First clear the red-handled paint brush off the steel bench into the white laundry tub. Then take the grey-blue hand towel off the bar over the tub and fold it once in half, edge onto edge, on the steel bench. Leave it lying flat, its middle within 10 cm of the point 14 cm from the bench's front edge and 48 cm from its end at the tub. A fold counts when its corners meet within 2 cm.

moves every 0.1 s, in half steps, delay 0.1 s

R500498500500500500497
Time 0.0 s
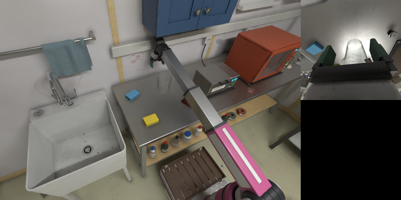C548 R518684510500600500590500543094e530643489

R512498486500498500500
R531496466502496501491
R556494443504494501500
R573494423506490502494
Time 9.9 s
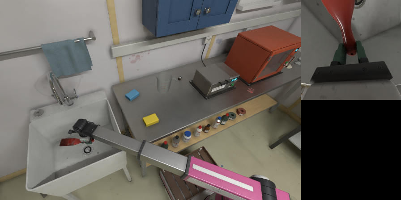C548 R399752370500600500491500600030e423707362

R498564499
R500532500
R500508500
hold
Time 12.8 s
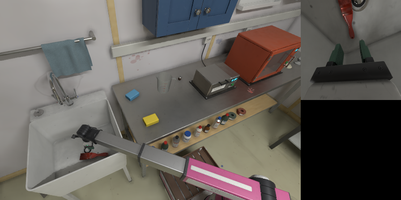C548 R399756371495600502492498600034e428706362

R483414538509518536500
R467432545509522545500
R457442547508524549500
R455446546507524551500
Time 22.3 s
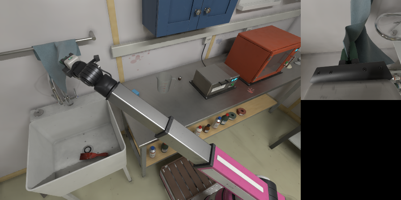C548 R408594394424514564520598503002e467596355

R580394502475532489500
R572390501480528493500
R565384500483526496500
R554378501490518499500
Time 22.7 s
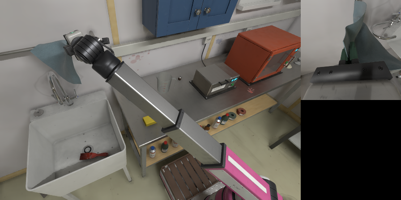C548 R425572394441531574526595481002e473569350

R544376504496510505500
R561402518501506508500
R588436533503506508500
R611482545506506505500
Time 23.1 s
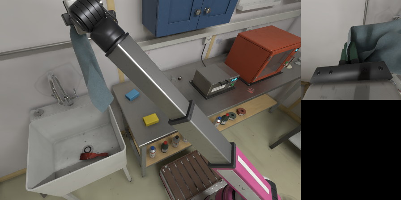C548 R437550396446532578521595476002e483551352

R622518551506506502500
R628538554504504501500
R628542554504504501500
R625542554504504501500
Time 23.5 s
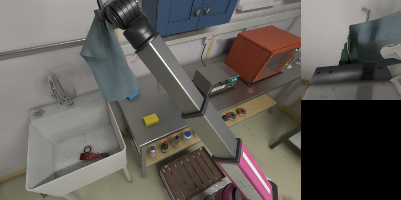C548 R462554406448528581519596479002e507559360

R625544551503504503500
R626546549503502503500
R624550548503500503500
R623552544503498503500
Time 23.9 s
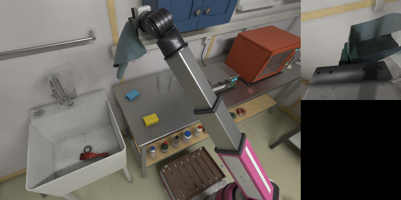C548 R488564416449525582517597481002e531571367

R621554543503496503500
R621558540505494504500
R621558537505494504500
R622556533503492503500
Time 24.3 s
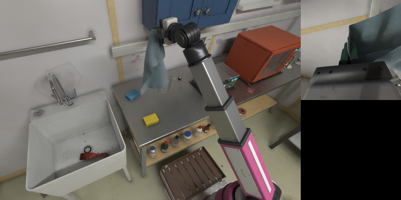C548 R514576425445521581515598485002e556586374

R623552531502490501500
R626546528502488501500
R627540524503488500500
R626534518501486498500
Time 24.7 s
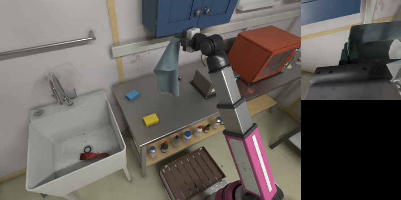C548 R540587431438519576515598488002e583597380

R625530514501484498500
R623524510500484497500
R621518509500484494500
R620516507500482494500
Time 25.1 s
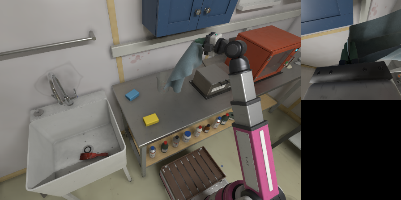C548 R567593434430520569518598491002e610602385

R618514506500482494500
R618516503501482496500
R616516496500482497500
R614520484500480500500
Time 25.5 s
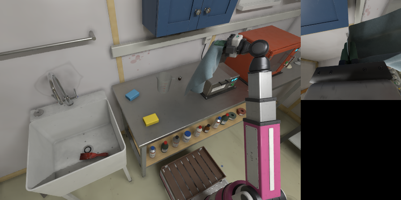C548 R592596434422522559523597494002e635604389

R606522465499478504500
R595524444501476508500
R579524428501476511500
R566524420500478516500
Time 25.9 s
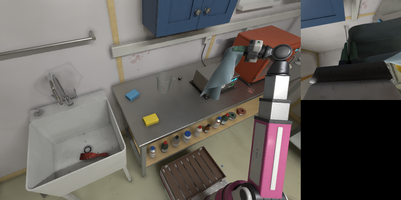C548 R614601425413518546519598498002e657612384

R559524416500478516500
R555522420500478516500
R544518435500482513500
R529512457498488509500
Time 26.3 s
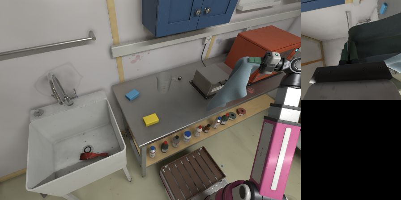C548 R627606408406507532508600501002e670621374

R513506479
hold
R497498500500498500500
hold
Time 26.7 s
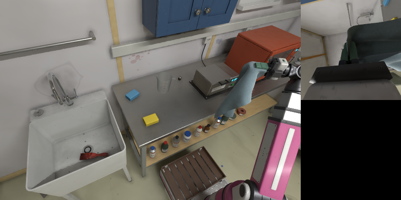C548 R630607404404505528505600500002e672622373

hold
hold
hold
R497500503
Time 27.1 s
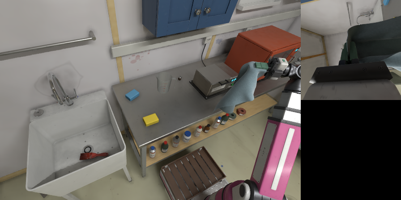C548 R630607404404505528505600501002e672622373

R496502502
hold
hold
hold
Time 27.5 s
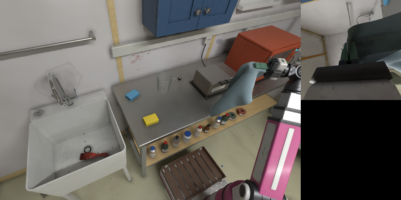C548 R630608404404505528505600501002e671623373

hold
hold
R499498502
hold
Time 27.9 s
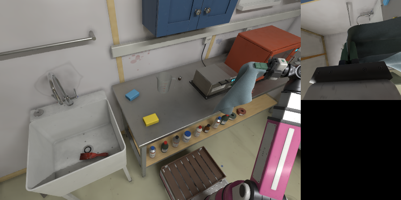C548 R630607404404505528505600501002e671623373

hold
hold
hold
hold
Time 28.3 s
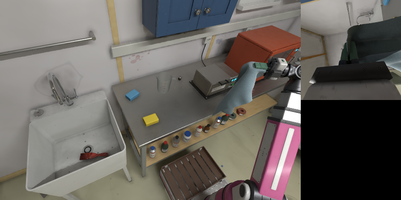C548 R630607404404505528505600501002e671623373

hold
hold
hold
hold
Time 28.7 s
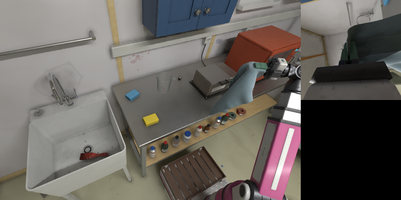C548 R630607404404505528505600501002e671623373

hold
hold
hold
hold
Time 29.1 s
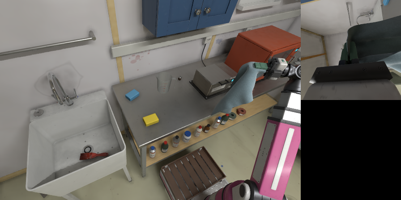C548 R630607404404505528505600501002e671623373

hold
hold
hold
hold
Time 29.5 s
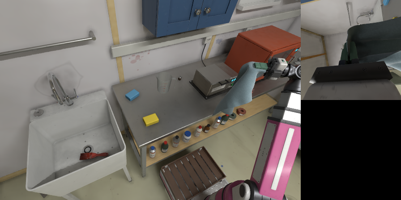C548 R630607404404505528505600501002e671623373

hold
hold
hold
hold
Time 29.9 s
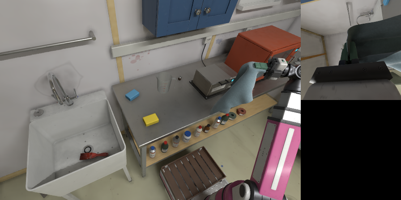C548 R630607404404505528505600501002e671623373

hold
hold
hold
hold
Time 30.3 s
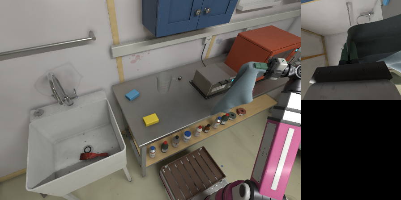C548 R630607404404505528505600501002e671623373

hold
hold
hold
hold
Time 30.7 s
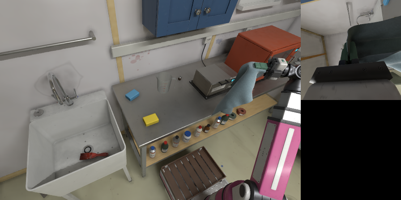C548 R630607404404505528505600501002e671623373

hold
hold
hold
hold
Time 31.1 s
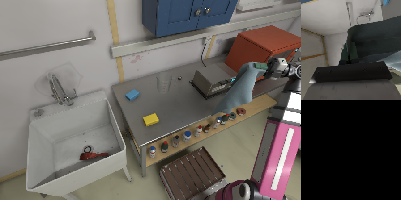C548 R630607404404505528505600501002e671623373

hold
hold
hold
hold
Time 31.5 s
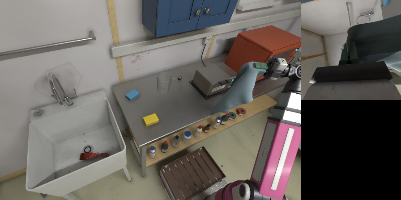C548 R630607404404505528505600501002e671623373

hold
R496524502501508490500
R492554503500516479500
R489580504499524467500
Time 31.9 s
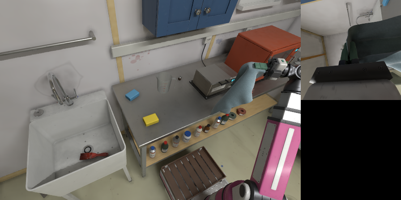C548 R629611404406510531510599501002e670625371

R489594504498528462500
R486596507494530458500
R484590507488528458500
R479578509481526460500
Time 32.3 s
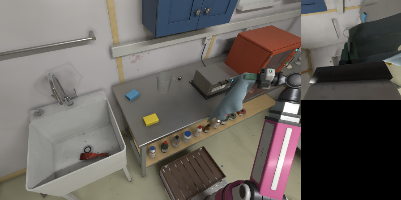C548 R627630405420535548536593493002e661632364

R477570509476526461500
R475564510474526460500
R475562510474526462500
R477562509474526462500
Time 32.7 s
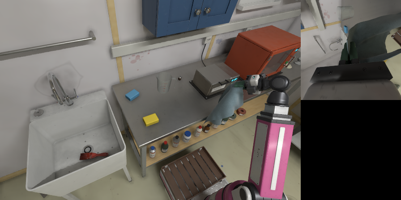C548 R622646407443563553557576470002e646633364

R475564508474526462500
R474568506475528465500
R472572505475532468500
R471576504476534469500
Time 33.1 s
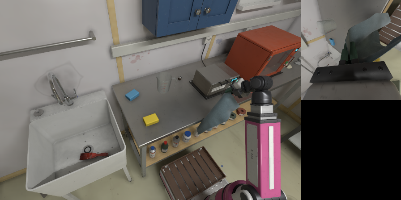C548 R616660408473584548565553445002e630638368

R469578502478536468500
R468582507481536470500
R467582511485534474500
R468580520494530479500
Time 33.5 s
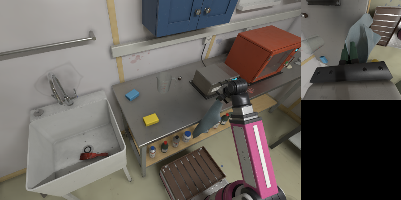C548 R609678410504593537557529423002e612649373

R470576527500526484500
R470572535503522490500
R470566545504518493500
R469556555498514496500
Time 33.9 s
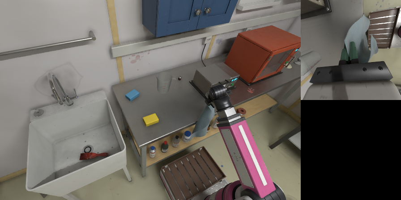C548 R603695416520591535544523413002e601663380

R470548563491512498500
R470540572489508501500
R471534575487506502500
R473530574485504503500
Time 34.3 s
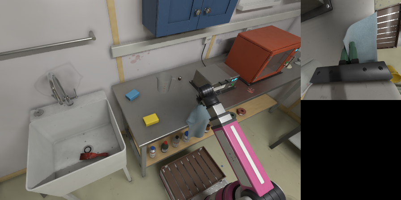C548 R596705430524593528538517409002e593669397

R476530574485504503500
R481530575485502503500
R483528575483500504500
R489526575482500506500
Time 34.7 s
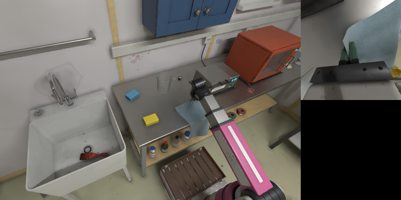C548 R591712445523596517536507407002e589673418

R492524574484500507500
R495524574484498507500
R496522573484496507500
R498520564485496505500
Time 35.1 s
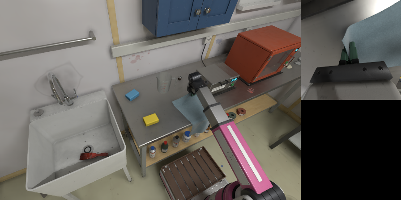C548 R590717461518598504536497407002e589676438

R498514551487498502500
R498506530493500502500
R498502512
hold
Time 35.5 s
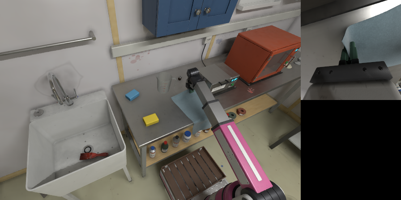C548 R589720470516599497538491408002e590678448

hold
hold
hold
hold
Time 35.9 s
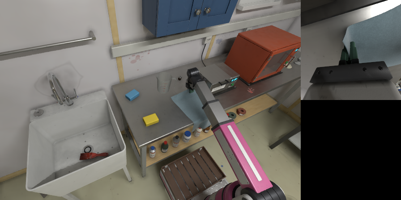C548 R589720470516599498538492408002e590678448

hold
hold
hold
hold
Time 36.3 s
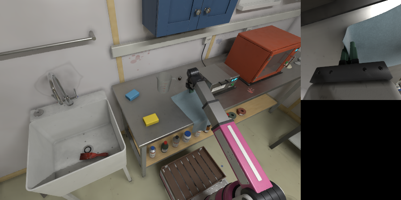C548 R589720470516599498538492408002e590678448

hold
hold
hold
hold
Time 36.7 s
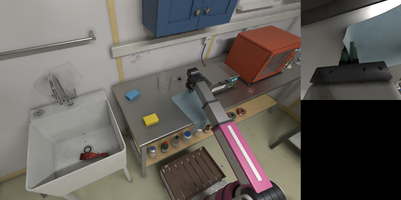C548 R589720470516599498538492408002e590678448

hold
hold
hold
hold
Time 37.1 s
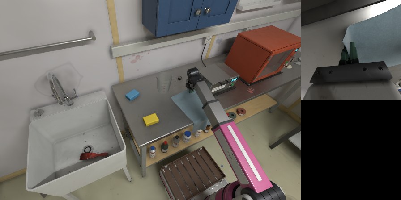C548 R589720470516599498538492408002e590678448

hold
hold
hold
hold
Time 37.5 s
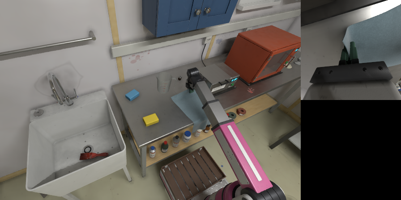C548 R589720470516599498538492408002e590678448

hold
hold
hold
hold
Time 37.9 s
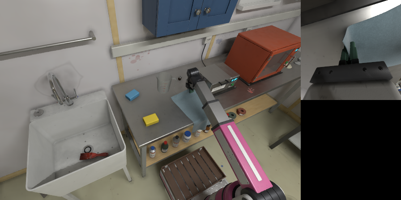C548 R589720470516599498538492408002e590678448

R492480512498496499500
R485460527498494496500
R479450537498494496500
R478452542498496499500
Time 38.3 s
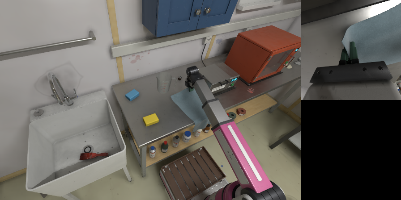C548 R587715473518598497540490409002e586672453

R477456546498496499500
R475462547
R477470549500498497500
R476476550
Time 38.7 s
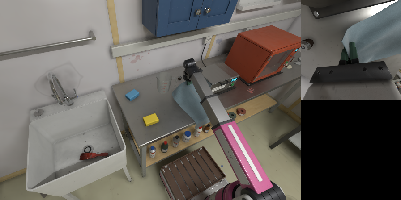C548 R582707483519598497542489410002e581665463

R476480550498500499500
R476484550498502499500
R476488550500504500500
R476490550
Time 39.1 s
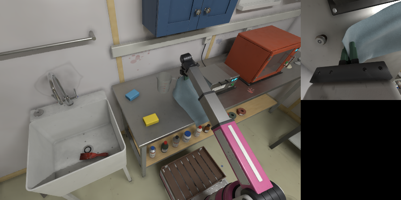C548 R577703494520598496542488410002e575662474

R478490547500502500500
R482492543500502500500
R488496527
hold
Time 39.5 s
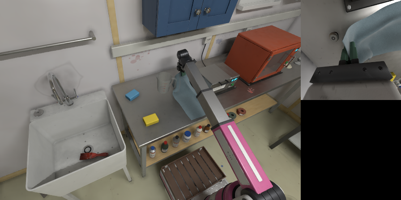C548 R573702503520598496540488409002e572660482

hold
hold
hold
hold
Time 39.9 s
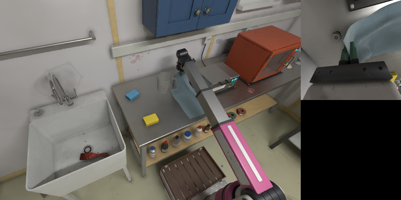C548 R573702503520598496540489409002e572660482

hold
R503496500
hold
R500498500
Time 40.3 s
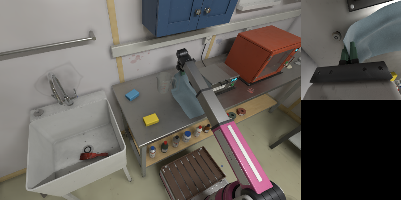C548 R573701503520598496540489409002e572660482

hold
hold
hold
hold
hold
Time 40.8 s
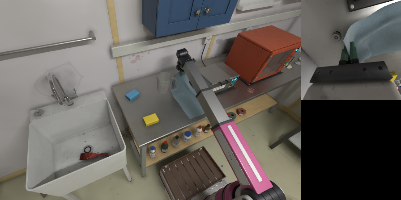C548 R573701503520598496540489409002e572660482

hold
hold
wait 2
R511500481502498504500
R521502460506496508500
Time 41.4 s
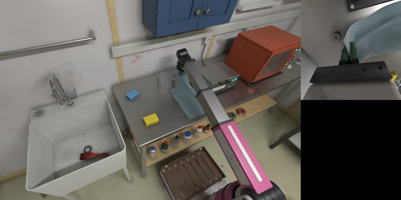C548 R573701503519598496540489409002e573660481

R528502448509494511500
R530504447508492512500
R531506445508492512500
R532510443510492513500
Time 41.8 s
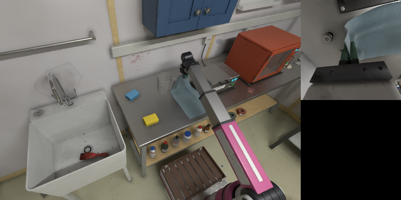C548 R579703492511599503545497411002e583661466

R531512445511490515500
R530516447511488515500
R530520447514486514500
R531524448514484517500
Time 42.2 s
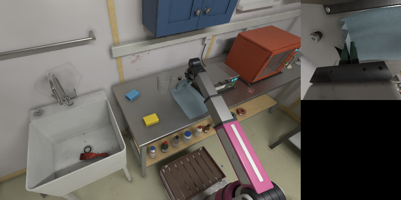C548 R585706481500599511551509415002e594665450

R531526448514484517500
R530528449514486517500
R531526448515488516500
R533522446515490516500
